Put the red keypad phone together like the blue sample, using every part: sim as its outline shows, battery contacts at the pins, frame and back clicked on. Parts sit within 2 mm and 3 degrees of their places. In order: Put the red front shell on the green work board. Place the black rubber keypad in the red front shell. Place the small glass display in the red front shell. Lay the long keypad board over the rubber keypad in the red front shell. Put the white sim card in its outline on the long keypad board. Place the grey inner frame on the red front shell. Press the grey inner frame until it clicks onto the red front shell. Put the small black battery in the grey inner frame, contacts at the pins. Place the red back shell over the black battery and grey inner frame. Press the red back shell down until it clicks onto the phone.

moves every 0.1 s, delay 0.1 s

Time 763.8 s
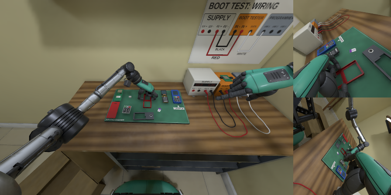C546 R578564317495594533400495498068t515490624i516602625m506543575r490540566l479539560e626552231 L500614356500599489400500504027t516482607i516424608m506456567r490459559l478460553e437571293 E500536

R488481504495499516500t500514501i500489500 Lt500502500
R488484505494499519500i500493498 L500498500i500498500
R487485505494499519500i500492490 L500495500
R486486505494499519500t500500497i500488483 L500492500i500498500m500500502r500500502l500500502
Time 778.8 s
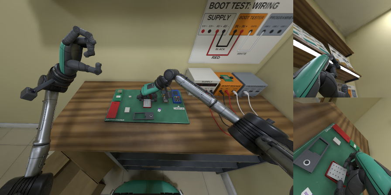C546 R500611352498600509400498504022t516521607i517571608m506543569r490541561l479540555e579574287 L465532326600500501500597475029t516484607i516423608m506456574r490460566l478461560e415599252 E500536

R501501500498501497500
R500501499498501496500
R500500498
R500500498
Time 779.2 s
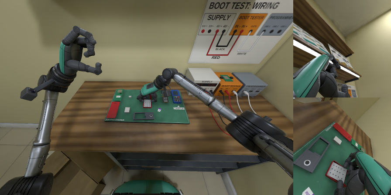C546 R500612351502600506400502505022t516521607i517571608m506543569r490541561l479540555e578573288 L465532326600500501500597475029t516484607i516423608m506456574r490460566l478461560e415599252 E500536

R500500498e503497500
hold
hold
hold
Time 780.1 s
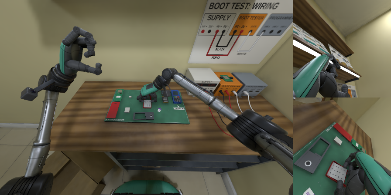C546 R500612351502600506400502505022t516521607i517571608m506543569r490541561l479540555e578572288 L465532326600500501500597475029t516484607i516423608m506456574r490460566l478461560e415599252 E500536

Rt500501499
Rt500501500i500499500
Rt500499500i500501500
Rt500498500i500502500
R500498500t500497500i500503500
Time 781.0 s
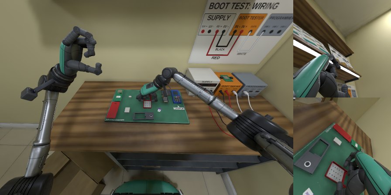C546 R500609351502600506400502505029t516516607i516577608m506543571r490541563l479540557e578571289 L465532326600500501500597475029t516484607i516423608m506456574r490460566l478461560e415599252 E500536

R513484509503499500500r500500502
R523485515506497500500l500500501
R532489520509496500500r500500502l500500501
R537494524511496500500r500499501
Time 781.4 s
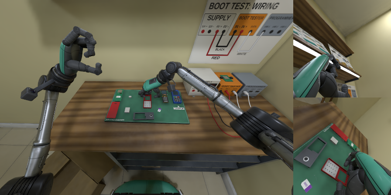C546 R507604356502599512400502503029t516517607i516577607m506543574r490541565l479539559e583569288 L465532326600500501500597475029t516484607i516423608m506456574r490460566l478461560e415599252 E500536

R537499525511496501500r500499501
R536505525511496501500
R534509523511496500500
R525514516508497500500
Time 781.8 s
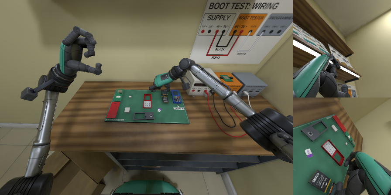C546 R522604367500596528400500497029t516517607i516577607m506543574r490540566l478539559e587569286 L465532326600500501500597475029t516484607i516423608m506456574r490460566l478461560e415599252 E500536

R516515510
R507510504
R502503501501500500500
hold
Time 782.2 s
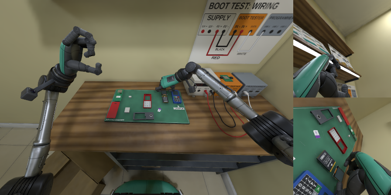C546 R528609371499594533400500495029t516517607i516577607m506543574r490540566l478539559e588570285 L465532326600500501500597475029t516484607i516423608m506456574r490460566l478461560e415599252 E500536

hold
R499505499500500499500
R498510499
R497510499500500499500
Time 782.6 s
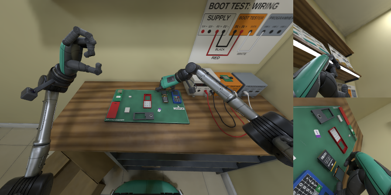C546 R528610371500594534400501495029t516517607i516577607m506543574r490540566l478539559e587570285 L465532326600500501500597475029t516484607i516423608m506456574r490460566l478461560e415599252 E500536

R498506499
hold
R500501499
hold
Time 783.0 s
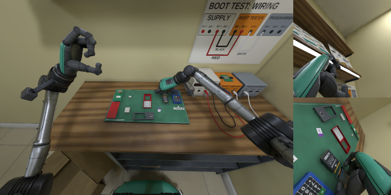C546 R527613370500594534400502495029t516517607i516577607m506543574r490540566l478539559e587571284 L465532326600500501500597475029t516484607i516423608m506456574r490460566l478461560e415599252 E500536

hold
Rt500504499i500497500
Rt501506499i501495500
hold
Ri500495500
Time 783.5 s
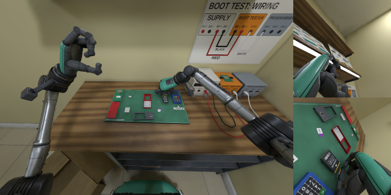C546 R527613370500594534400502495022t517521606i517573607m506543574r490540566l478539559e587571284 L465532326600500501500597475029t516484607i516423608m506456574r490460566l478461560e415599252 E500536

Ri500495500
Rt500501500
Rt499496500i500500501
Rt499499500i500499500m500500499r500500499l500500499
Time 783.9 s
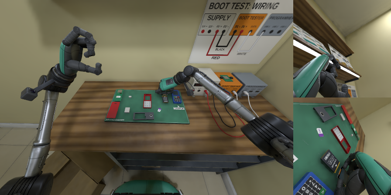C546 R527613370500594534400502495020t517522606i517570608m506543574r490540566l478539559e587571284 L465532326600500501500597475029t516484607i516423608m506456574r490460566l478461560e415599252 E500536

Ri500499499m500500497r500500497l500500498
Rt500503500i500497499l501500497
Rm500500497r500500497
Rm500500497r500501498l500501498
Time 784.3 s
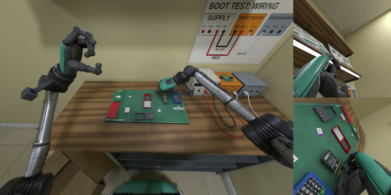C546 R527613370500594534400502495019t516522607i517569607m506543571r490540563l479539557e587571284 L465532326600500501500597475029t516484607i516423608m506456574r490460566l478461560e415599252 E500536

Ri501497499
Rr500501499
hold
Ri500497499
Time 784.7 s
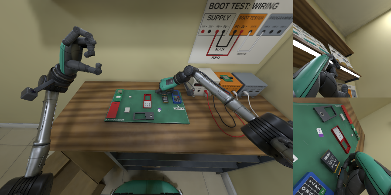C546 R527612370500594534400502495019t516522607i518569608m506543568r490541561l478540555e587571284 L465532326600500501500597475029t516484607i516423608m506456574r490460566l478461560e415599252 E500536

R500499500
R500498500
R500497500
R500496500
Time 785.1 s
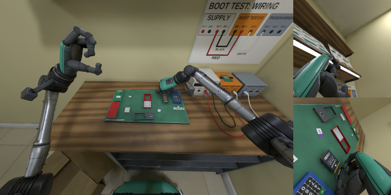C546 R527612370500594534400502495019t516522607i517569607m506543568r490541561l478540555e587571284 L465532326600500501500597475029t516484607i516423608m506456574r490460566l478461560e415599252 E500536

R500494500
R500493500
R500495500
R500497500
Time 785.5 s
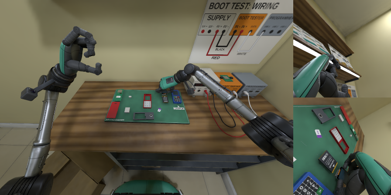C546 R527610370500594534400502495019t516522607i517569607m506543568r490541561l478540555e588570285 L465532326600500501500597475029t516484607i516423608m506456574r490460566l478461560e415599252 E500536

hold
hold
R499488498500500501500 L503499500t500498500i500502500
R498476495499500503500 L506499500i500502499
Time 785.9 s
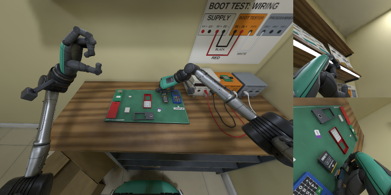C546 R527608370500594534400501495019t516522607i517569607m506543568r490541561l478540555e588570285 L466532326600500501500597475028t516483607i516423608m506456574r490460566l478461560e415599252 E500536

R498466492498501509500e511493498 L508499500t500497499i500503499m500500497r500499498l500500498
R497464488496502515500 L510500499t500499500i500501500m500500501r500500501l501500500
R496464486495502518500 L511500499m500500501r500500501
R495465484495502518500 L511499500e501500501
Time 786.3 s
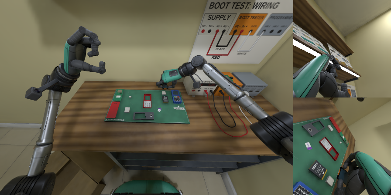C546 R525593365483594530401483497019t516522607i517569607m506543568r490541561l478540555e593568282 L470532326600500501500597475025t516481607i516426607m506456574r490460566l479461559e416600252 E500536

R494466483495502518500 L510499500e500500501
R493466482495502519500 L510499500
R493467481495502519500 L511500499
R493468480495502519500 L511500500
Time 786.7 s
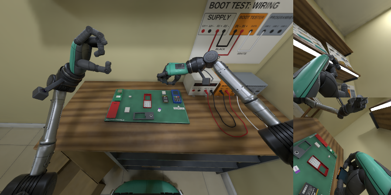C546 R522579358460588525409458502019t517522607i517569607m506543568r490541561l478540555e597571277 L474531326600500500500597475025t516481607i516425608m506456574r490460566l479461560e417600253 E500536

R492469480495501518500 L511500500
R491469480495501518500 L511499500
R491469480496502519500e506509486 L510499499
R491470479496502519500 L510500499
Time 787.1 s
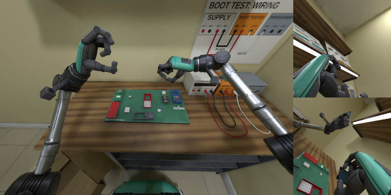C546 R517565349439577520423437508019t517522607i517569607m506543568r490541561l478540555e600575271 L479531326600500501500597475025t516481607i516425608m506456574r490460566l479461560e419600253 E500536

R490470479495502519500 L511500500
R489471479495502519500 L511500500
R489471479495502519500 L511500500
R488471478496501518500 L511500499
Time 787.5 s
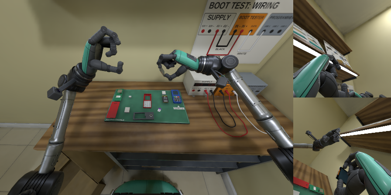C546 R512551339419557518445418516019t517522607i517569607m506543568r490541561l478540555e600580265 L484532326600501500500597475025t516481607i516425608m506456574r490460566l479461560e421601254 E500536

R487471478496501518500 L511499499
R487472479495502519500e494515487 L510499500
R486473479495502519500e493515487 L510500500
R484473478496502519500 L510500500
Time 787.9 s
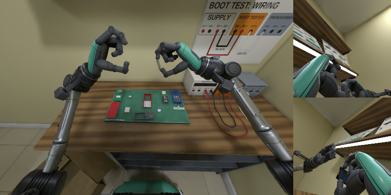C546 R506540331409538517466409522019t517522607i517569607m506543568r490541561l478540555e598586260 L488531326600501500500597475025t516481607i516425608m506456574r490460566l479461560e423601255 E500536

R482474478496502518500 L511499499500500499500
R481476480496501518500 L510499499
R481482485497501515500 L509500500
R484489491498501511500 L506500500
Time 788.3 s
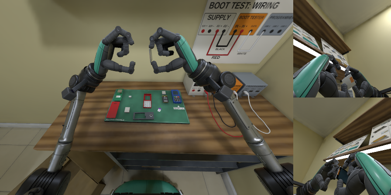C546 R499530323403516517489404527019t517522607i517569607m506543568r490541561l478540555e591593257 L492531326600500500500597475025t516481607i516425608m506456574r490460566l479461560e425602256 E500536

R490495496498501506500 L503500500
hold
hold
hold
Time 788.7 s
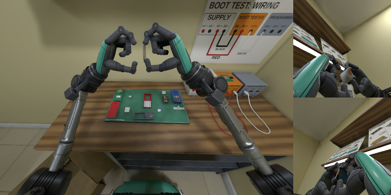C546 R496528322402511518495404529019t517522607i517569607m506543568r490541561l478540555e589595256 L493531326600500500500597475025t516481607i516425608m506456574r490460566l479461560e425602256 E500536

L509498504499503498500e504498507
L517497507498506496500
L518496507498506496500
L513497504498504497500
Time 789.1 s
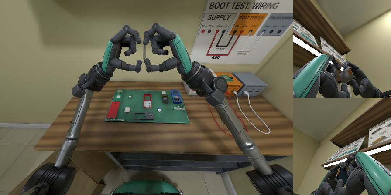C546 R496528322402511518495404529019t517522607i517569607m506543568r490541561l478540555e589595256 L498530328600496494503596473025t516481607i516425608m506456574r490460566l479461560e429601260 E500536

R500499499 L506498501499502498500
hold
hold
hold
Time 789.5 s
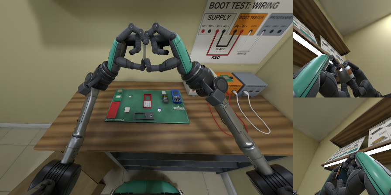C546 R496528322402511518495404529019t517522607i517569607m506543568r490541561l478540555e589595257 L500530328600494492504596472025t516481607i516425608m506456574r490460566l479461560e431601261 E500536

R500500500 Lt500497500i500503500
Lt501495500i501505500
Li501505500
Lt500502500i501505500
Li500505500
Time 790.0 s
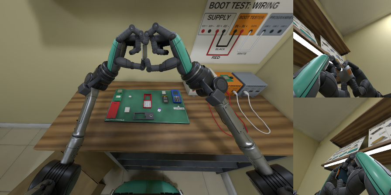C546 R496528322402511518495404529019t516522607i517569608m506543568r490541561l478540555e589595257 L500530328600494493504596472020t516479607i517430608m506456574r490460566l479461560e431601260 E500536

Li500505500
Li500505500
Lt500498499i500501499r500500499
Lt500497499i500501499m500500497r500500497l500500498
